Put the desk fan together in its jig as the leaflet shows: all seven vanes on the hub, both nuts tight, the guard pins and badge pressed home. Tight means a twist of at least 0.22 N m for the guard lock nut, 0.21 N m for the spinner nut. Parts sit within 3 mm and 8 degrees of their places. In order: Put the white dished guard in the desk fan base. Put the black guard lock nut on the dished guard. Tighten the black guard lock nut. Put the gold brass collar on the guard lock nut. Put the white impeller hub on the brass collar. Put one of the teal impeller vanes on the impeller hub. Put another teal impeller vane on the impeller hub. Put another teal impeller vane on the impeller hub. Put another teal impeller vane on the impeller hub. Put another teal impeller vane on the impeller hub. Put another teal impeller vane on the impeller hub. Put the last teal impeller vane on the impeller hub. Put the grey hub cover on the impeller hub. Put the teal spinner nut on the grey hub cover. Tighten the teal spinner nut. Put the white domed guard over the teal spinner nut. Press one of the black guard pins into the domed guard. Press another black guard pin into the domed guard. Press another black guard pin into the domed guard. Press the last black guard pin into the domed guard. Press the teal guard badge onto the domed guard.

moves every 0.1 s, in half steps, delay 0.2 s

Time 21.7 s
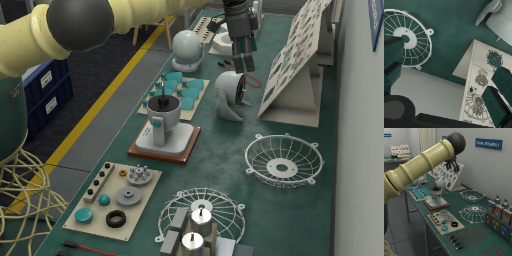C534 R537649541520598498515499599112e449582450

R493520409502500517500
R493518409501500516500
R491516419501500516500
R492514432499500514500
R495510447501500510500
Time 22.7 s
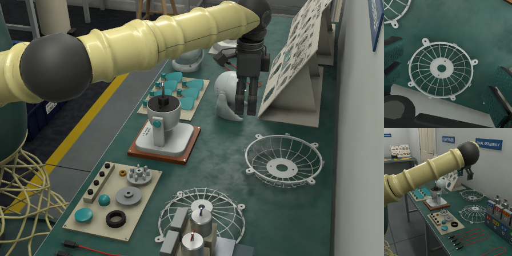C534 R534657507500600501514499599112e444590427

hold
R510508493500498500495
R522516485500496500484
R532528476500494500500
R538536468500492500482
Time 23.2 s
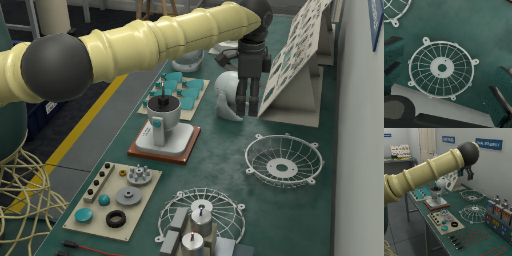C534 R536658505500600500513500599099e445592427

R546546461499490499500
R552556456499488499481
R555558453500486500500
R553556452500488500481
R552552453499488499500
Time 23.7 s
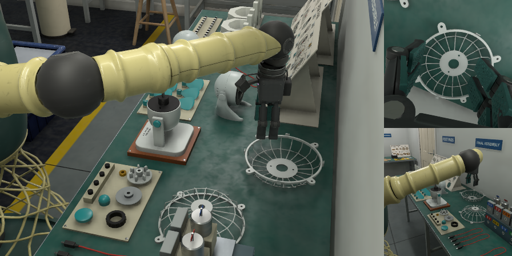C534 R547670496500600500504500600067e448600428

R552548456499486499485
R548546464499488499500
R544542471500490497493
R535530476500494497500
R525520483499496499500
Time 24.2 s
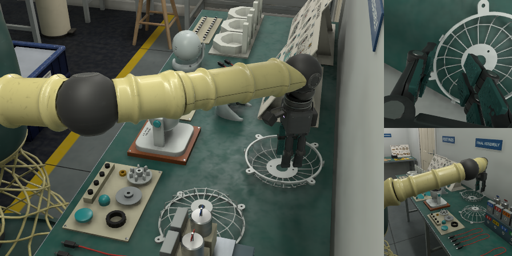C534 R562684484499600500492500600038e453612432

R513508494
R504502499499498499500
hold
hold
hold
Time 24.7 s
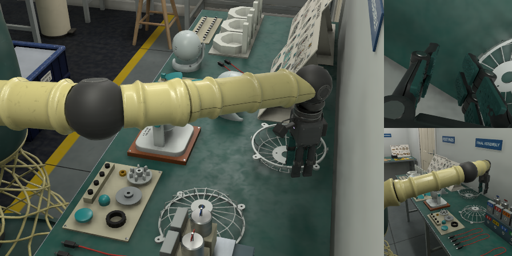C534 R566688481500600500488500599035e456617436

R502502511
R509504524500500500503
R514506539500500500503
R518508549500500500494
R519508550
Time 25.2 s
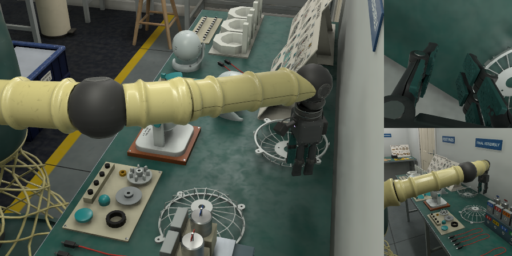C534 R568689486500600500488500599038e457618440

R519508550
R514508542
R509506530
R505502514
hold
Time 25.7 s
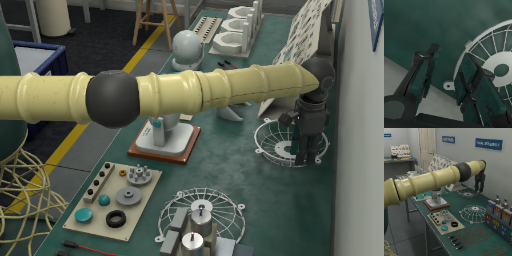C534 R572691497500600500489500599032e462621452

hold
hold
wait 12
R501502504
R501506507
R501508510
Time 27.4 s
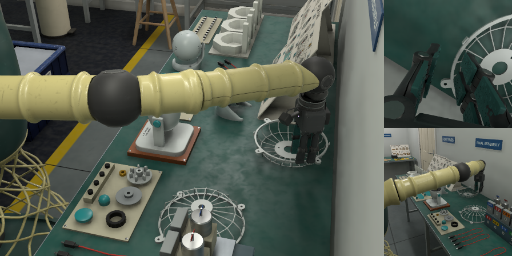C534 R573691498500600500489500599032e462621453

R501508507
R501508507
R500508508500502500500
R500508508
R498510507
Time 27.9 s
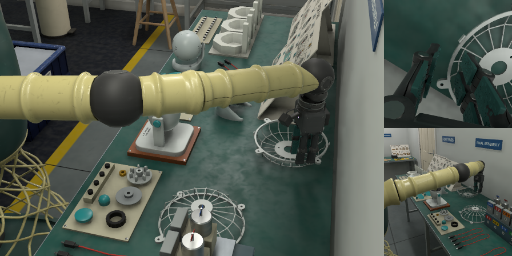C534 R573693500500600500489500599032e462622454

R500510506
R500510503
R500510500
R500512500
R500512500
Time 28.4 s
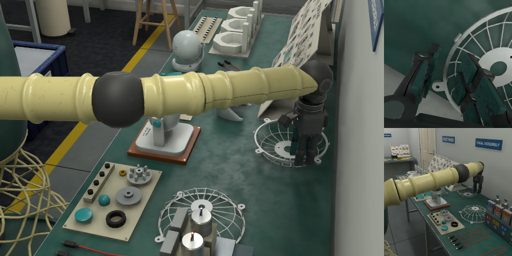C534 R573696501500600500489500599032e463624455

R500510500
R500508500
R501508501
R500508503
hold
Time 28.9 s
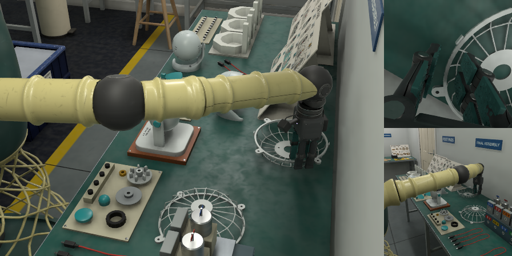C534 R573699501500600500489500599032e463626456

hold
hold
hold
R500500500500500500468
hold
hold
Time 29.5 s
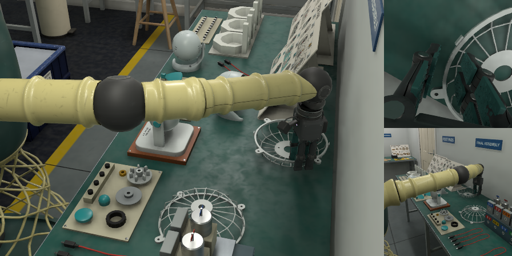C534 R573700502500600500489500599032e463626456

hold
hold
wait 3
R499492501
R499486501
R500478500
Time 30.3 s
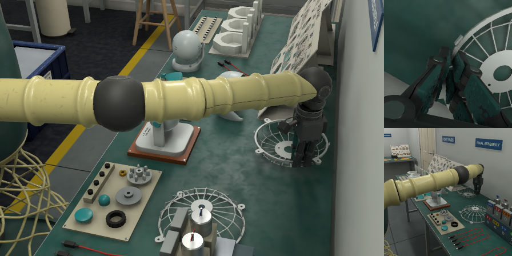C534 R573700502500600500489500599006e463626456

R500472500
R499462501
R496458501e496470498
R496460501
R499466501
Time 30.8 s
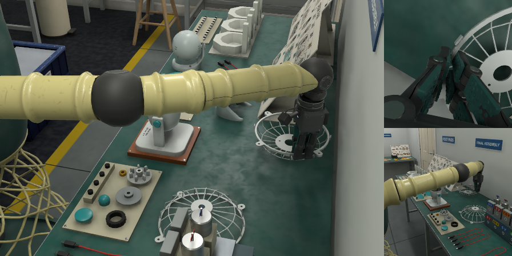C534 R573691502500600500489500599006e462621455

R500476500
R500484500
R500490500
hold
hold
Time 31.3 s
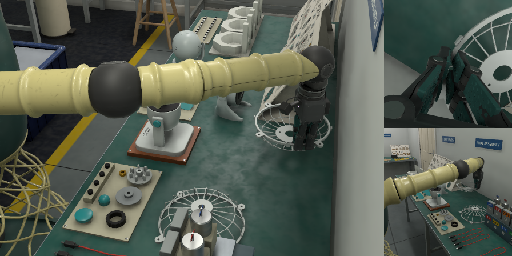C534 R572685502500600500489500599006e462618455

hold
hold
R492486500500504500500
R483472499500508500500
R477454499500512500500
R470444500500514500500
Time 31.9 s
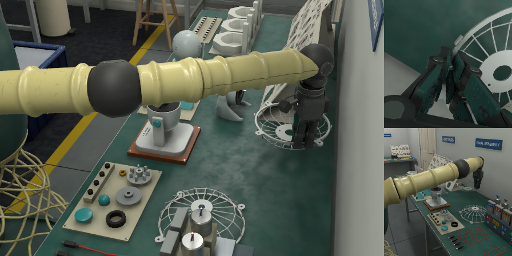C534 R572684502500600500492500600006e462617455

R464434503501518501500
R459428505501520501500
R457428507501520501500
R454434506501522501500
R453442505501522501500
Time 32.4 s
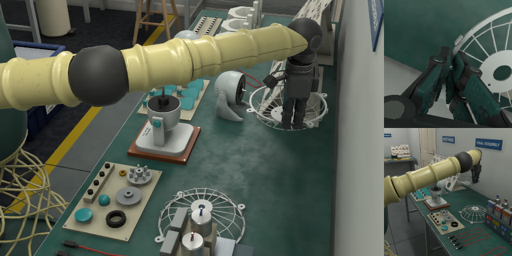C534 R561665502501600500510500600006e455602444

R452448503501522501500
R450456508501524501500
R447462510501526501500
R443472511501526501500
R440482511501526501500
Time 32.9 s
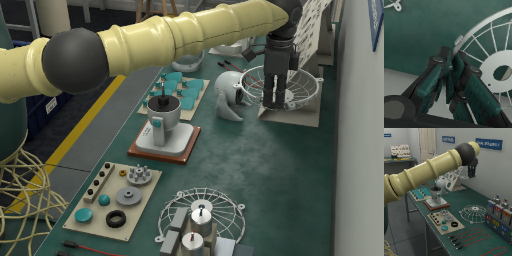C534 R547652504501600500532500595006e448591436

R440486514501526501500
R443486517501526501500
R443490517501528501500e477468483
R441492513501528501500
R440492514501526501500
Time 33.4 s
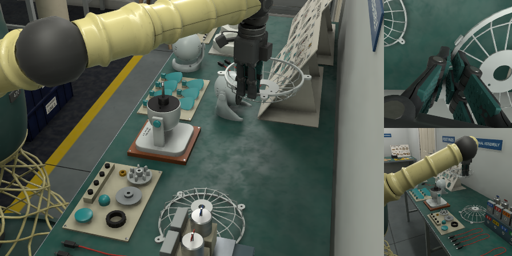C534 R531648508501600500555500583006e441582429

R440492517501526501500
R442492520501528501500
R447488522501528501500
R447488522501526501500
R448488523500526500500
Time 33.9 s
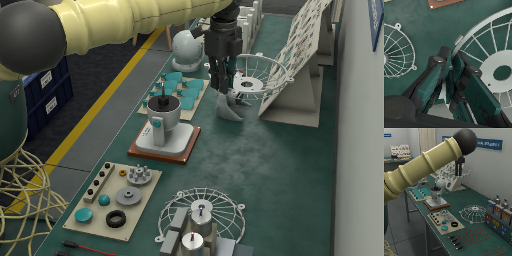C534 R517646512501600500573499568006e435576425

R449490522500528500500
R451488523501526501500
R455490522501524501500
R462492521500522500500
R469496517500516500500
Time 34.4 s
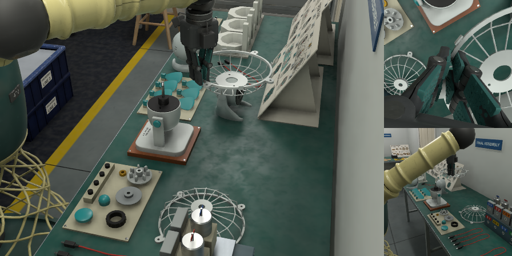C534 R503643518500600500588500547006e430569424

R478498512501510501500
R491498505501506501500
hold
hold
hold
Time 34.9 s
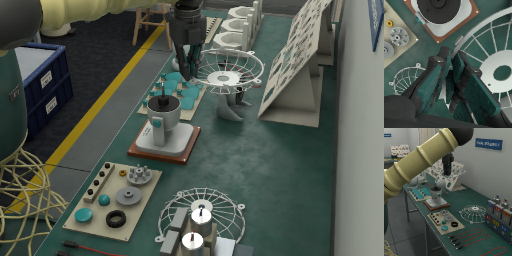C534 R497642521500600500593500536006e428565425

R487500504499502499500
R474500507499504499500
R458498511500506500500
R447498513500508500500
R434500514500510500500
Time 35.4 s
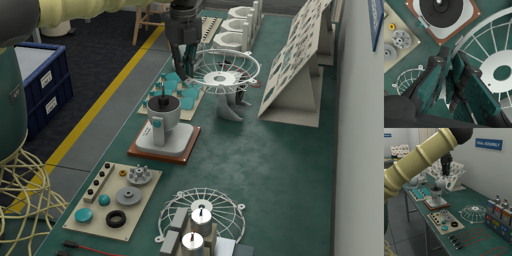C534 R493643522500600500594500535006e427564425

R428500516500512500500
R427500518500512500500
R425498519501512501500e473472500
R427498521501512501500
R428498519500512500500
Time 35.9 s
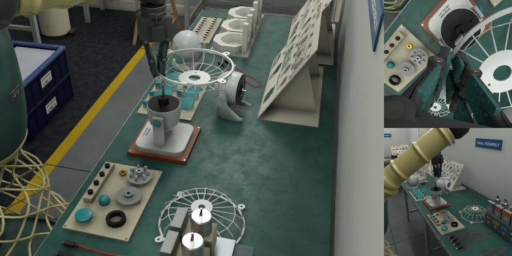C534 R472643527500600500597500523006e419557423

R433498518500510500500
R443498517501508501500
R457498512501508501500
R471500510
R484500506500502500500
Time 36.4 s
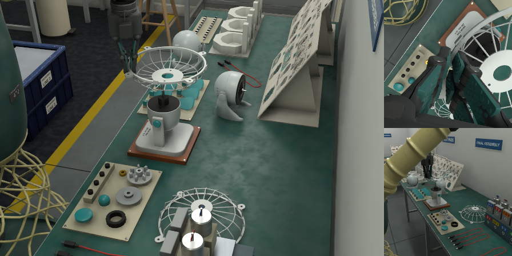C534 R457643531500600500599500515006e414551424

hold
hold
hold
R500506503
R500514506500502500500
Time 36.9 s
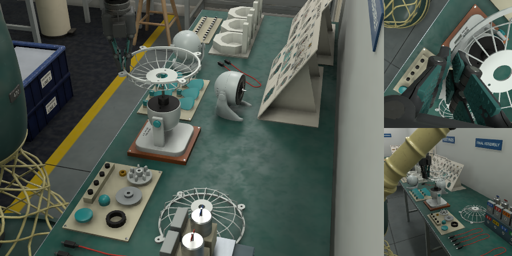C534 R454643532500600500599500513006e413550425

R501522507
R503528506501502499500
R501534504
R501536501
R499536501
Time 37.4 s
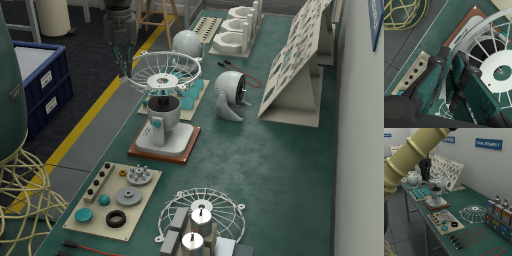C534 R454649534500600500599500512006e416551427

R497532500
R499524501
R500518503
hold
hold
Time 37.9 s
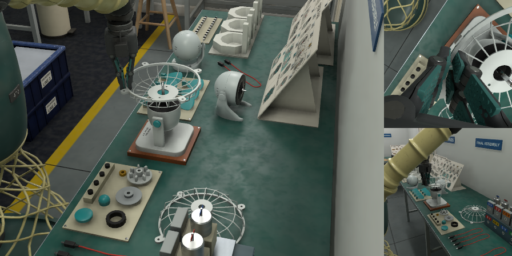C534 R454657534500600500599500512006e419554428

hold
hold
R500500500
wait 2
R500500500
R500504497
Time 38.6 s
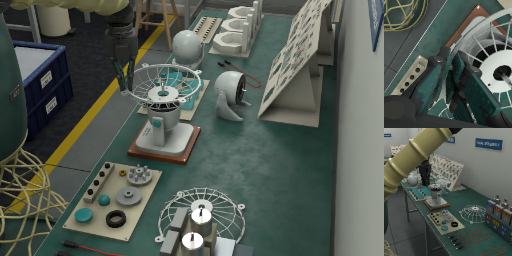C534 R454658534500600501599500512006e419554428

R500506497
R501508499
R503508500
R503508500
R500508500
R500498500
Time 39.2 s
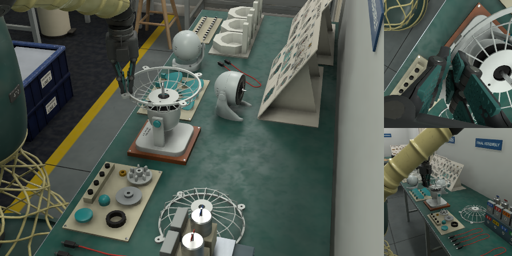C534 R454660533500600500599500512006e420555428

hold
hold
hold
hold
hold
hold
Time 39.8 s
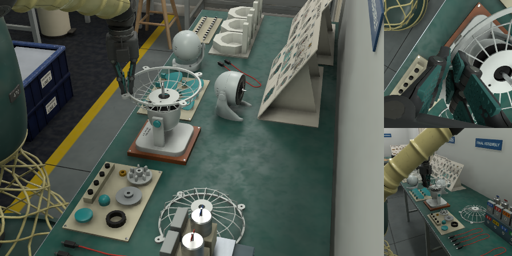C534 R454660533500600501599500512006e420555428

hold
R499498501
R497498500
R497500500
hold
R500504500
R500504500
R499506501
R500508500
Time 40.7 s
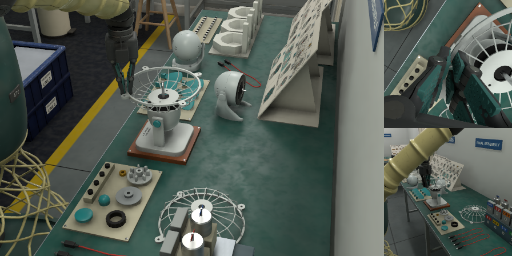C534 R454660533500600501599500512006e420555428

R500508500
R500508500
R500508500
hold
hold
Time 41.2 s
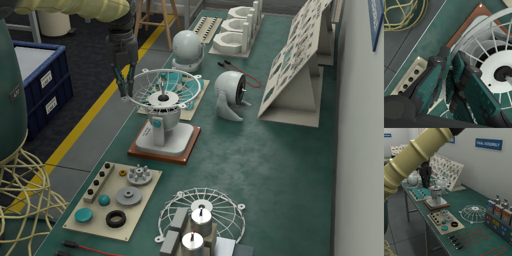C534 R454662533500600501599500512006e421555428

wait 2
R501502501
R501504501
R501506501
R501506501499502499500
R501506501
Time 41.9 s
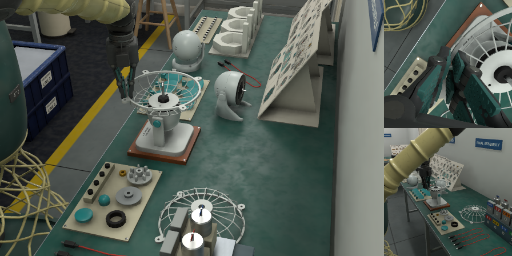C534 R454663533500600501599500512006e422556429

R501506501
R501506499500500500500
R500498500
R501498501
hold
